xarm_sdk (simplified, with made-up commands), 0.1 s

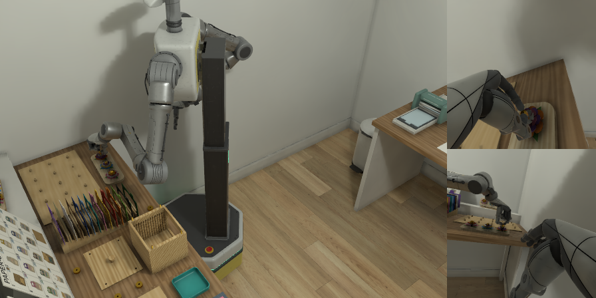R 162 -141 58, 32 54 -78, 87 16 47, 104, tips 9 -10 133, 25 112 135, 6 113 135, -11 113 131. L 449 90 46, 8 -9 -99, -89 44 -11, 0, tips 18 -39 123, 19 -63 124, 7 -47 74, -11 -44 66. Base. Camera -226 1709 1349, 3 -79 -62, -100 -4 0
right.set_servo_cartesian([161.8, -140.7, 58.2, 149.1, -24.7, 114.1])
right.set_gripper_position(850)
right.move_thumb(8.8, -10.0, 133.1)
right.move_index(24.9, 112.3, 134.9)
right.move_middle(6.5, 112.7, 135.3)
right.move_ring(-11.4, 113.2, 131.3)
left.set_servo_cartesian([449.4, 90.0, 46.0, -173.7, -2.8, -116.4])
left.set_gripper_position(1)
left.move_thumb(17.7, -38.8, 122.6)
left.move_index(19.1, -62.7, 123.6)
left.move_middle(7.2, -47.4, 74.3)
left.move_ring(-10.7, -44.3, 66.0)
base.move(0.0, 0.0, 0.0)

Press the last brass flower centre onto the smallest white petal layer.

right.set_servo_cartesian([161.9, -140.7, 58.1, 149.1, -24.7, 114.1])
right.move_thumb(8.8, -9.9, 133.1)
right.move_index(24.9, 112.2, 134.9)
right.move_middle(6.5, 112.7, 135.4)
right.move_ring(-11.4, 113.1, 131.4)
left.set_servo_cartesian([450.3, 91.1, 39.7, -173.7, -2.9, -116.7])
left.set_gripper_position(0)
left.move_thumb(17.7, -42.5, 121.5)
left.move_index(19.6, -59.2, 122.2)
left.move_middle(7.2, -47.4, 74.2)
left.move_ring(-10.6, -44.3, 65.9)
